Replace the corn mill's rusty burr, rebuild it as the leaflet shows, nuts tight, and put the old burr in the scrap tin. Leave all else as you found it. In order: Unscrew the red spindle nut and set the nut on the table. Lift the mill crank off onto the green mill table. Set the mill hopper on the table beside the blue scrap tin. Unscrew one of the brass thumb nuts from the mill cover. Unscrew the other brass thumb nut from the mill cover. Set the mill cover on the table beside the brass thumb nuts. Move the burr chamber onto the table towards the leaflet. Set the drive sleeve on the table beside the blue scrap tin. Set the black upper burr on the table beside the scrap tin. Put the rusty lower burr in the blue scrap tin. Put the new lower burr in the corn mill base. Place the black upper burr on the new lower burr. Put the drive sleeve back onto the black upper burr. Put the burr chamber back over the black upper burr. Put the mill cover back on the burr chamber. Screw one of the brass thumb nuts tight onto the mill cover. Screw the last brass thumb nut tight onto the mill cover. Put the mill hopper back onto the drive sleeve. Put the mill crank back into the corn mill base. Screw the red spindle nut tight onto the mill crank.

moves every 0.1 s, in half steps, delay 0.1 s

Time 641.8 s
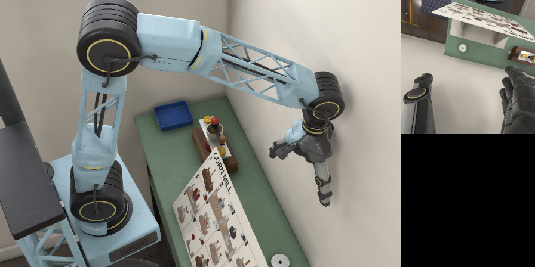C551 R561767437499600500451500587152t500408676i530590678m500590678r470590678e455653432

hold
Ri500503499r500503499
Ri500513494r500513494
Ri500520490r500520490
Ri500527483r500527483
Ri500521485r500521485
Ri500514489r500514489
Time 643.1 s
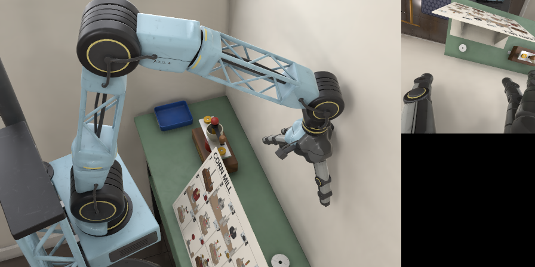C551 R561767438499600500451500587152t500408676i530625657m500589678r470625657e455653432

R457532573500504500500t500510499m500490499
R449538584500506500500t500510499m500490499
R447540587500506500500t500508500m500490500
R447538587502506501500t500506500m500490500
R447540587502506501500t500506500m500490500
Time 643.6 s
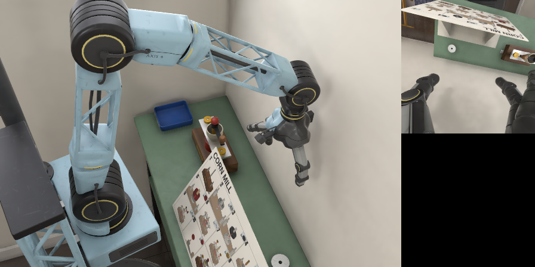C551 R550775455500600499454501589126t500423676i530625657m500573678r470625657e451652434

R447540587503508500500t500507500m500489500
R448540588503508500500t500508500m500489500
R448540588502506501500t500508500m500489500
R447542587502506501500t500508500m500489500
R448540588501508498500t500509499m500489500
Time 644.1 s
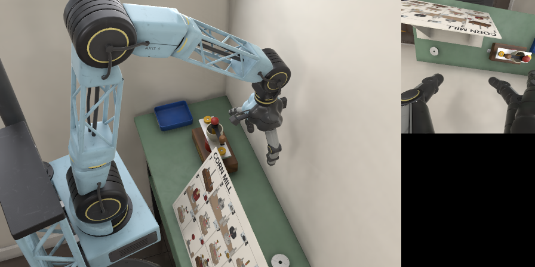C551 R536786478499600499460500592100t500433676i530625657m500556678r470625657e450652438

R447540587501508498500t500509499m500488500
R447540587502506501500t500509500m500488500
R449542587502506501500t500509500m500488500
R449542587502506501500t500509500m500495500
R448542588503506500500t500510500m500495500
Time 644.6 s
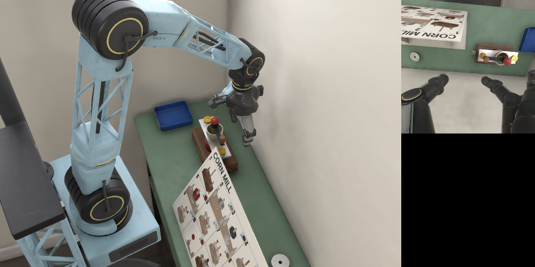C551 R522798503500600499467501594068t500446676i530625657m500537678r470625657e455654447

R447542587503506500500t500511500m500496500
R448544586502506501500t500512500
R452544579502504501500t500512500
R458542571502504501500t500504499i500499501m500491498r500499501
R470536552t500515496i500494505m500474492r500494505
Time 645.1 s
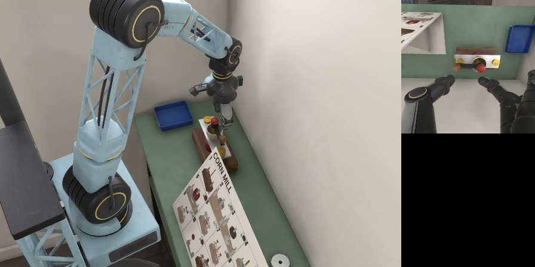C551 R509809525500600499472501596048t500462676i530625657m500533678r470625657e462658460

R480532530t500502500i500501500m500501500r500501500
R493522513503500500500t500501501
R498508503
Ri500501499r500501499
hold
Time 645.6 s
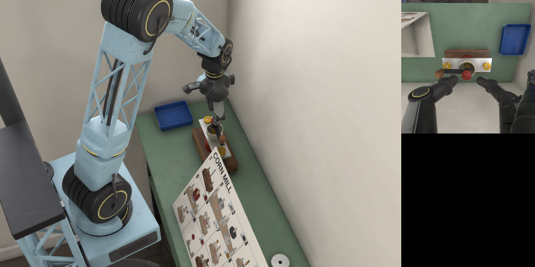C551 R505815531500600500473500596041t500466675i530624657m500530677r470624657e464660465

hold
R504512498
R508530496
R508540496
R505538496
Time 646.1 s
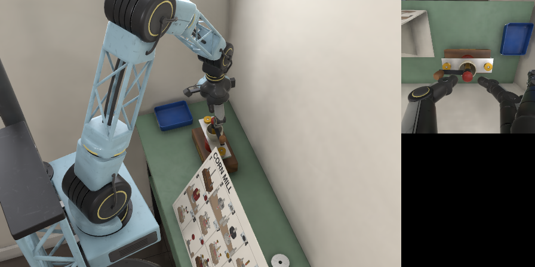C551 R506819530500600500473500596043t500465676i530624657m500532678r470624657e465661466

R501524498
hold
hold
hold
Rt500504500m500497500
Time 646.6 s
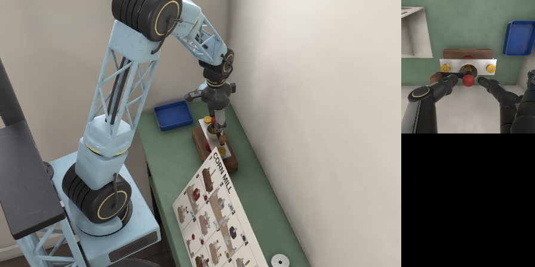C551 R507823530500600500473500596043t500465676i530624657m500532678r470624657e468663469

R500500500t500505500m500496500
hold
Rt500505500m500496500
Rt500505500m500496500
Rm500496500
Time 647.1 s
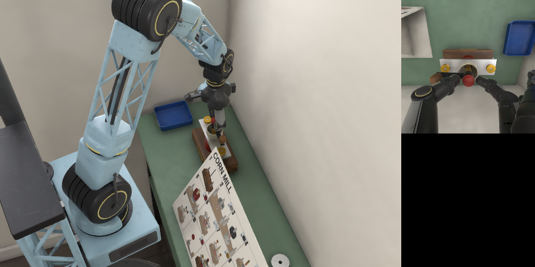C551 R507823530500600500473500596033t500471676i530624657m500527678r470624657e468663469

Rt500504500m500496500
Rt500504500m500496500
Rt500504500m500501500
Rt500507498i500499501m500489497r500499501
Rt500520492i500495505m500468486r500495505
Rt500532484i500493506m500451472r500493506
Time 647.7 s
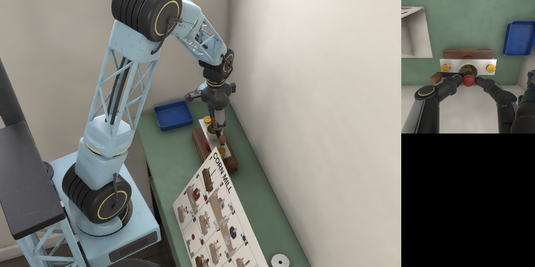C551 R507823530500600500473500596023t500476676i530624657m500523678r470624657e468663469

Rt500535481i500493506m500449467r500493506
Rt500536481i500492506m500449467r500492506
Ri500492506m500449468r500492506
Ri500492506r500492506
Ri500492505r500492505
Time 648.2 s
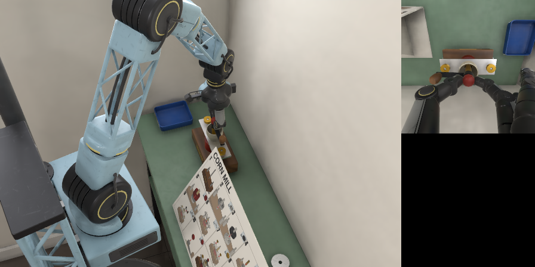C551 R507823530500600500473500596020t500478675i530612667m500521677r470612667e468663469

R498498499500486500500i500493505r500493505
R498498499500466500500
R498498499498450499500i500496502r500496502
R496498499498446499500t500534482i500502499r500502499
R495498496498446499500i500502498m500448467r500502498
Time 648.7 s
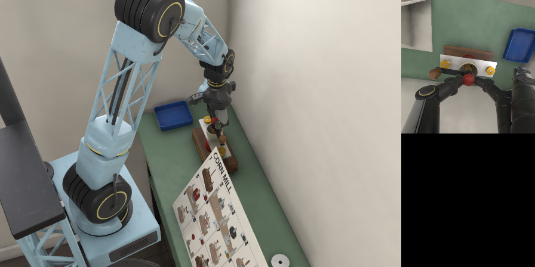C551 R507823530500600500450500587019t500479675i530603673m500521677r470603673e470663467

R497498498500446500500i500499500r500499500
R498498499499444502500
R498498499499444502500i500495503r500495503
R498500499498444499500i500495503r500495503
R498498499498446499500
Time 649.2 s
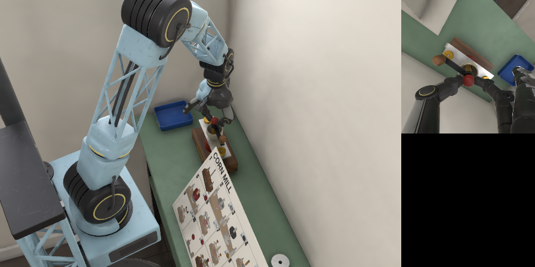C551 R507823530500600500419500558019t500478675i530603673m500521677r470603673e474664465

R498498499500458500500
hold
hold
Rt500532484i500500499m500451470r500500499
Rt500516494i500500499m500474489r500500499
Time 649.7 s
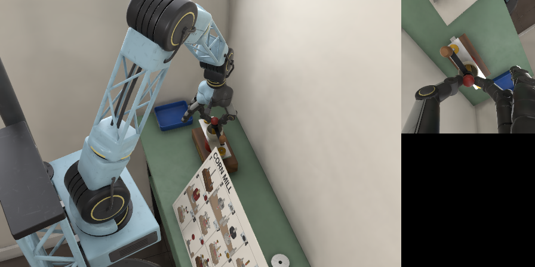C551 R507823530500600500406500533019t500478675i530599675m500521677r470599675e476664463

R497498498t500499500i500501500m500499500r500501500
R496498499m500500501
R494498501m500501500
R492498501t500501499
R488498503t500501499i500499500m500501499r500499500
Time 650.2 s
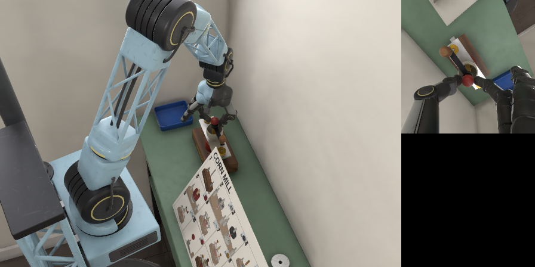C551 R506823530500600500406500533024t500474676i530600675m500522678r470600675e476664463

R481498506t500497499i500503498m500505500r500503498
R475498507t500494499i500512493m500509500r500512493
R474496508t500491499i500515491m500512501r500515491
R475496507t500490499i500512492m500513501r500512492
Rt500491499i500507495m500512501r500507495
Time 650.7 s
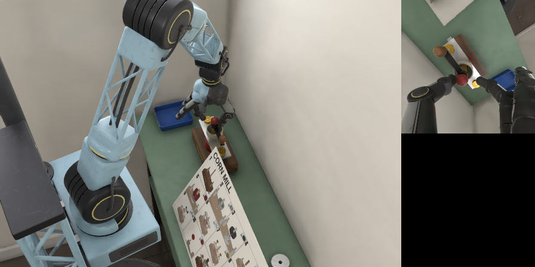C551 R502822531500600500406500533051t500458676i530612668m500532678r470612668e474663464

Rt500494499i500505496m500508500r500505496
R497500500t500498499i500505496r500505496
Rt500501500i500505496r500505496
R498500503t500502500i500505496r500505496
R490500525t500503500i500505496r500505496
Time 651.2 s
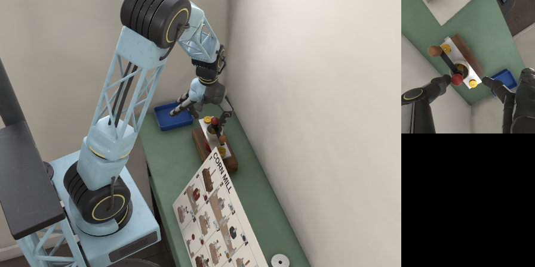C551 R501822532500600500406500533069t500450675i530618663m500542678r470618663e473663464

R477500545t500504500i500505495r500505495
R464500546t500507500
R453500528t500512500i500505496r500505496
R456498493t500513500i500505496
R470498463r500505496
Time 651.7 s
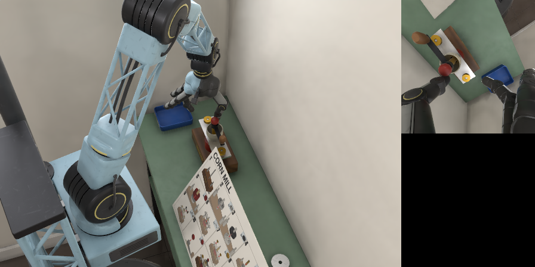C551 R495822540500600500406500533069t500450676i530620661m500542678r470620661e472664468

R496500445
R518500441
R537500453t500495501
R549500474t500491502
R547500507500500500500t500487502e515508506
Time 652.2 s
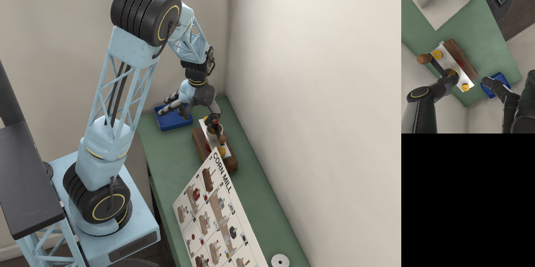C551 R494822529500600500406500533052t500466674i530625657m500542678r470625657e469661462

R533502536t500487502
R505500558t500491501
R483500562t500497500
R463498547
R454500526t500508499
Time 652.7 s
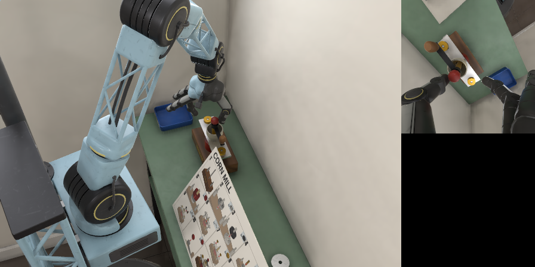C551 R499822536500600500406500534074t500445677i530625657m500542678r470625657e472664466

R456500493t500511499
R470500463t500512499
R493500441t500508499
R517498436
R538500451
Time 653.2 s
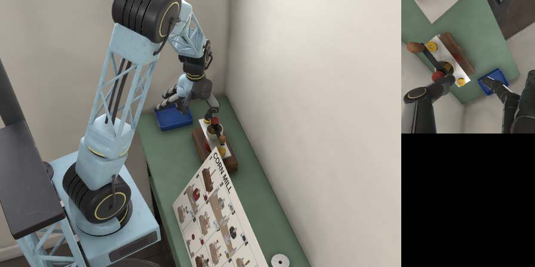C551 R491821534500600500405500532057t500462675i530625657m500542678r470625657e468662465

R549502474t500492502
R546502508t500488503
R533500536t500487503
R508500557t500491501
R483500562t500497500
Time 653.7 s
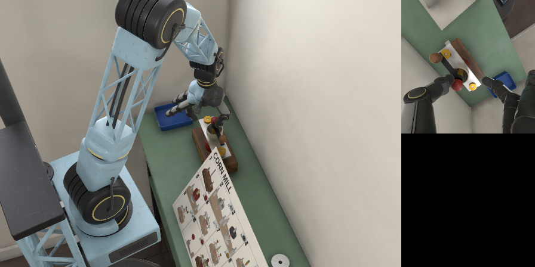C551 R500821531500600500406500534067t500452677i530625657m500542678r470625657e472663464

R463498547t500502500
R453498528t500508500
R456500493t500511499
R469500465t500512499
R495500442t500507499
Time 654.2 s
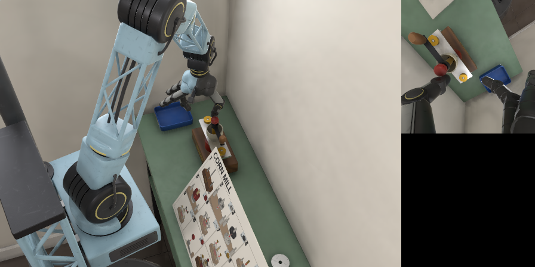C551 R493821540500600500405500532068t500451676i530625657m500542678r470625657e470663468

R519498437
R538500451
R549502474t500491502
R547502507t500487502
R534502532t500486502
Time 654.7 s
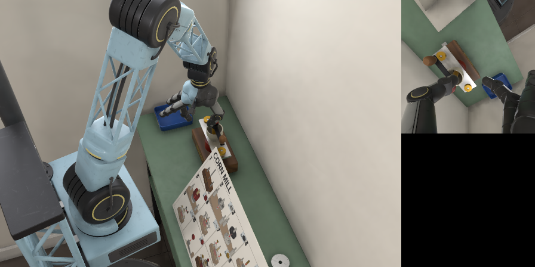C551 R496821527500600500406500533054t500465674i530625657m500542678r470625657e469661461

R518500533t500490501
R505500516
Rt500499500
Rt500502500
R498500506t500503500
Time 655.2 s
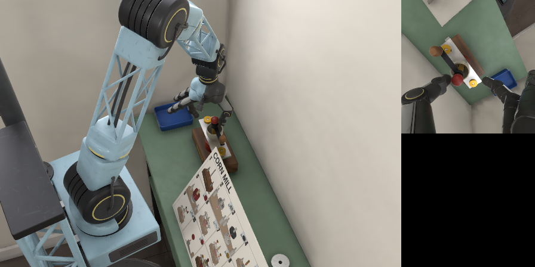C551 R501821532500600500406500533069t500450676i530625657m500542678r470625657e472663464

R490498525t500504500
R478498544t500505500
R463500545t500507499
R451500526t500511499
R455500490t500512499
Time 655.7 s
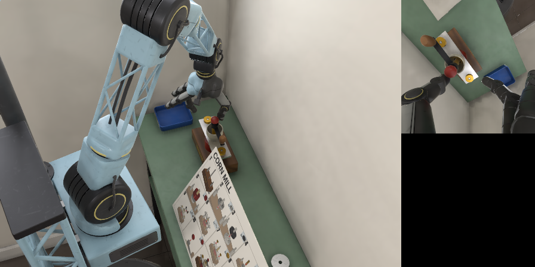C551 R496821540500600500405500533071t500448676i530625657m500542678r470625657e471664468

R470498463t500510499
R497500446
R520500442t500501500
R537500453t500496501
R548500471500504500500t500499502m500498500
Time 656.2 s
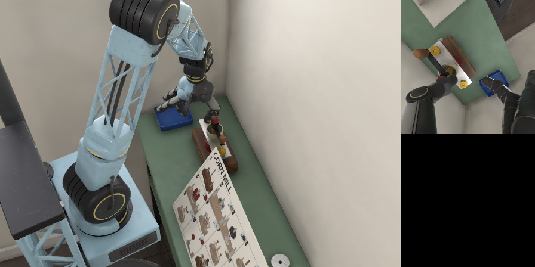C551 R492821531500600500405500533053t500466674i530625657m500542678r470625657e468661463

R552502493500516500500t500500502m500495500
R546502508500530500500m500491500
R538500515500538500500t500499501m500494500
R532500513500540500500t500503499i500499501m500497499r500498501
R526500509500540500500t500508498i500496504m500491497r500495504
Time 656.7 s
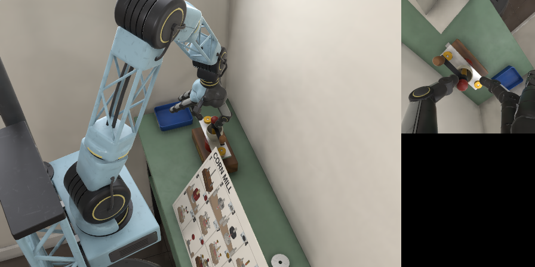C551 R503820529500600500415500553046t500466676i530625657m500535678r470625657e471662463

R518502503500544500500t500512497i500492506m500485496r500493506
R509500501500560500500t500498501i500501499m500501501r500502498
R503498502500578500500m500503503
R502498501500588500500r500505496
R500500500500588500500
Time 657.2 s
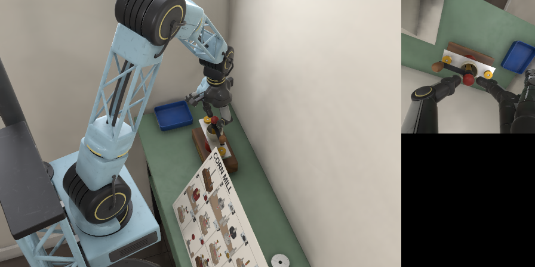C551 R507821530500600500455500589038t500469676i530624658m500531678r470623658e469662467

R501500498500588500500t500499500
R501500498500588500500t500502500m500497500
R500500500500588500500t500501500m500498499e473498520
R500500500500582500500t500504499i500498501m500493498r500498501
R500500500500552500500t500501500i500500499m500498500r500499500
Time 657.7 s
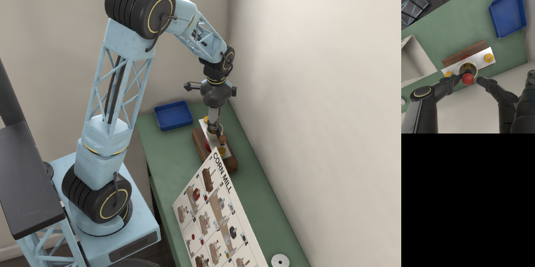C551 R507821530500600500525500597037t500468676i530624657m500529678r470625657e464662470

R501500498500520500500i500501499r500501499
Rt500504499i500499501m500495499r500499501
Rt500501500i500501500m500499500r500501500
Rt500504500m500498500
Rt500504501m500497501
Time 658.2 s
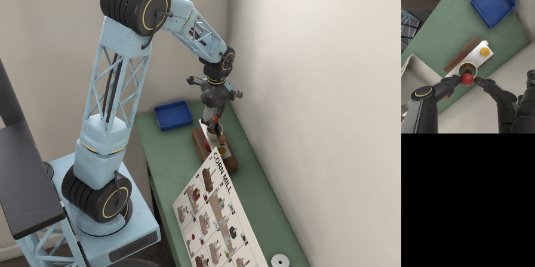C551 R507821530500600500547500588029t500471675i530625657m500524678r470624657e462662472

Rm500496500
Rt500504500m500495500
Rt500501500m500499500
Rt500504499i500499501m500493498r500498501
Rt500508497i500495504m500487495r500494505
Rt500511496i500491508m500484494r500493506
Rr500492506
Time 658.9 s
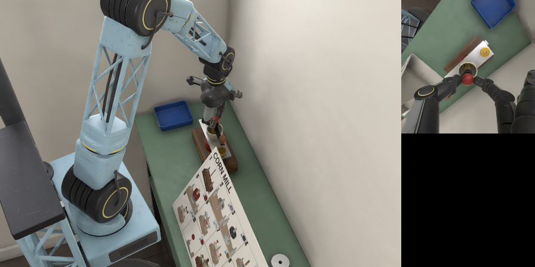C551 R507821530500600500547500588022t500475676i530621660m500520678r470621660e462662472

Rt500511496i500492506m500484494r500492506
Ri500492506r500492506
Ri500492506r500492505
Ri500492505r500492505
R500498500500494500500i500497502r500492505
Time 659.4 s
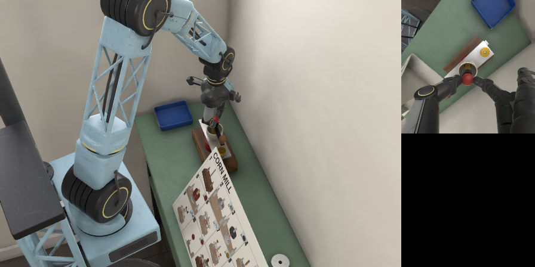C551 R507821530500600500547500588021t500476675i530610669m500520678r470608669e462662472

R500498500500460500500i500499501r500492505
R498498499500422500500i500498501r500492504
R498498499500402500500i500499500r500495502
R498498499500398500500
R498498499500398500500t500510497i500506496r500497501
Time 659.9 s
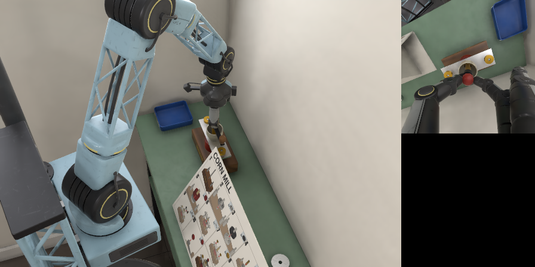C551 R507821530500600500494500600021t500476675i530601674m500520678r470598675e467662468

R498498499500400500500
R500498497500400500500
R500498497500398500500
R500498497498398499500
R500498497500400497500
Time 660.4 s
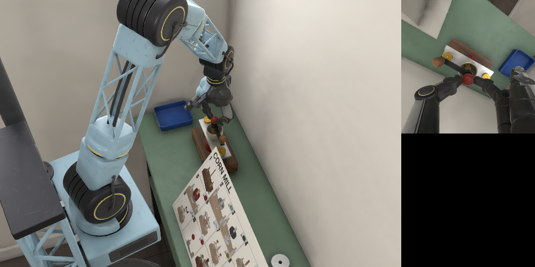C551 R507821530500600500417500556021t500476675i530603673m500521678r470595676e473663463

R501498496501400498500
R501498496500398500500
R502500497500398500500e526506482
R502500497500398500500
R501500496500400500500
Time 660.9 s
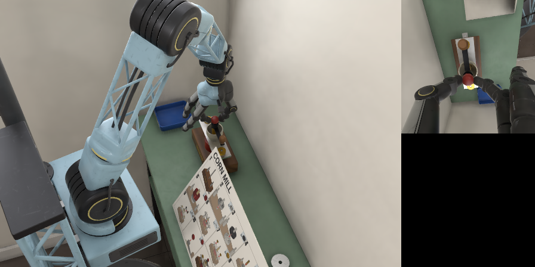C551 R506821530500600500405500468021t500476675i530603673m500521678r470595676e480664458

R502500497500406500500
R502496497500440500500
R502490497
R501484498
R500482500500500500500
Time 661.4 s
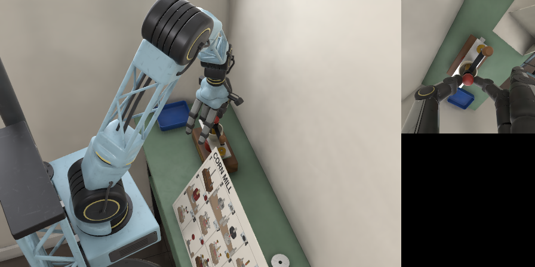C551 R506819529500600500435500424021t500476676i530603673m500521678r470595676e484665454

R500488500
hold
hold
R489484502500510500500
R472470504500518500500
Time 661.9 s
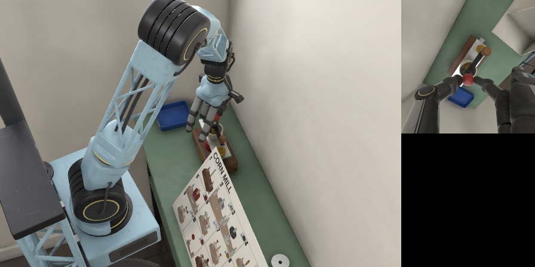C551 R506817529500600500435500424021t500476676i530603673m500521678r470595676e482664453

R448474507500528500500
R431494510500534500500
R430516508500538500500
R435530505500538500500
R446538503499538502500
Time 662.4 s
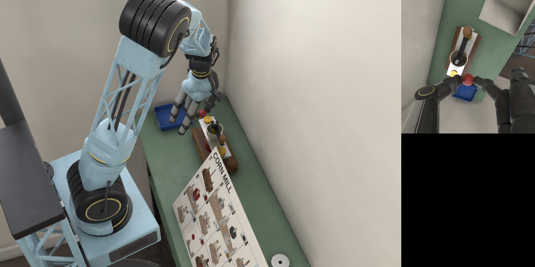C551 R492815531500600500416501445021t500476676i530603673m500521678r470595676e472661456

R453544503499538502500
R460548501500538500500
R466552500500538500500
R471552499502538501500
R476556500502538501500
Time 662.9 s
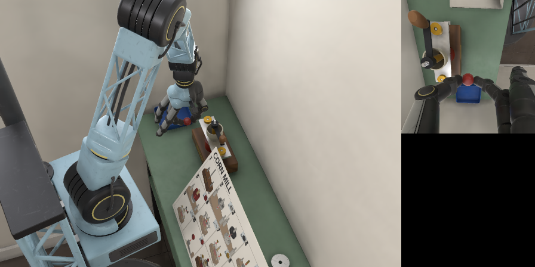C551 R481827532500600500403500477021t500476676i530603673m500521678r470595676e472664468

R478558499500538500500
R481560499500538500500
R486562499500538500500
R488564499500538500500
R490568500500538500500
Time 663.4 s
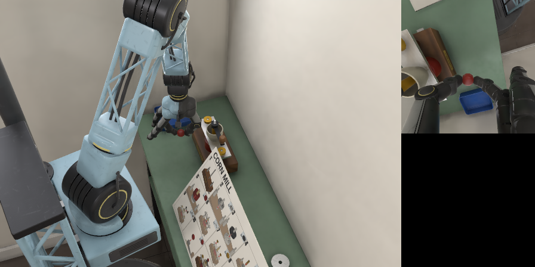C551 R477843531500600500401500512021t500476676i530603673m500521678r470595676e472671483

R490574500500536500500
R493574500501532498500
R497570498501528498500
R498556499501518498500
R500540500500508500500
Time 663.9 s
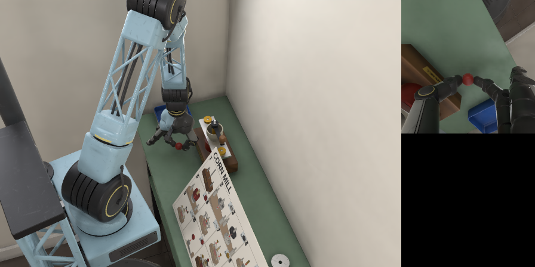C551 R475862531500600499408500540021t500476676i530603673m500521678r470595676e470682502

R500520500500502500500
hold
hold
R500500500500500500500
hold
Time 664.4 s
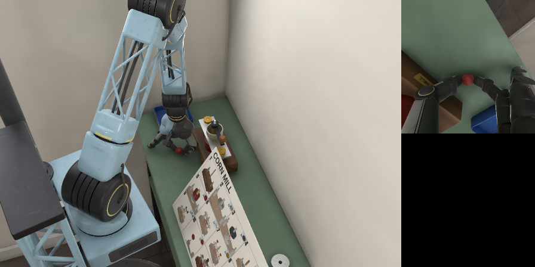C551 R475865531500600499409501542021t500476675i530603673m500521678r470595676e470683504

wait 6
Ri500506496m500485495
Rt500505499i500502499m500492498
Rt500499500i500500501m500499500
Rm500501500
hold
Rt500499500m500501500
Rt500498500i500504498m500502500r500504498
Rt500494500i500507496m500507500r500507497
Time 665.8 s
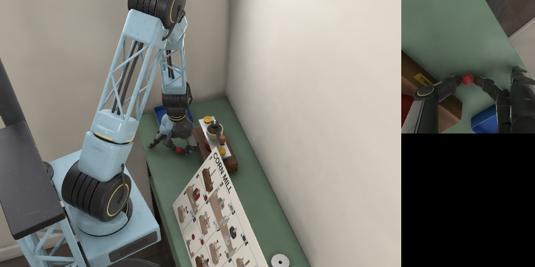C551 R475865532500600499409501542025t500474676i530603674m500523678r470596676e470683504

Rt500491500i500509494m500510500r500517490
Rt500490500i500508494m500510500r500519488
Rt500492500i500513490m500508500r500518488
Ri500511492r500513491
Rt500501500i500515488m500501500r500509493
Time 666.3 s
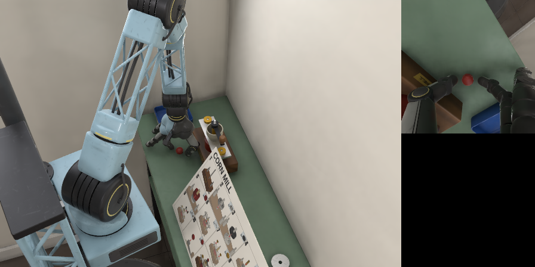C551 R475865532500600499409500542046t500464676i530612667m500533678r470619662e470683504

Rt500507499i500509492m500491498r500502498
Rt500517496i500502498m500476493r500497502
Rt500525492i500495504m500463486r500493506
Rt500522493i500492506m500470488r500493505
R501486498500502500500t500493503i500504496m500514505r500505496
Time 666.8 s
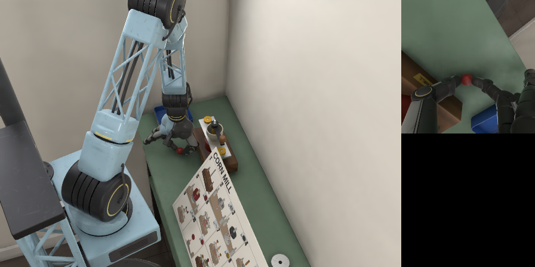C551 R475865532500600499409501542019t500474674i530618663m500517673r470614666e470683504

R501466498502504501500t500492503i500507494m500517506
R504436495502510501500t500491503m500518505
R508410489500520503500t500496501m500507501r500505496
R518396486502528504500t500499500m500499500r500504496
R528394478502532504500t500501499m500496499
